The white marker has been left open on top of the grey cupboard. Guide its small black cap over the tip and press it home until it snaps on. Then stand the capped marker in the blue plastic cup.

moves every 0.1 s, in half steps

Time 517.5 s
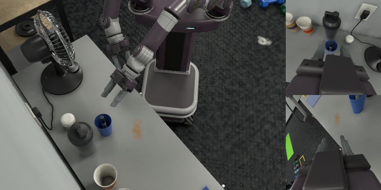C560 R478784447530561427407535491045e480692524 L460770400438555443434504575050e539712480

done
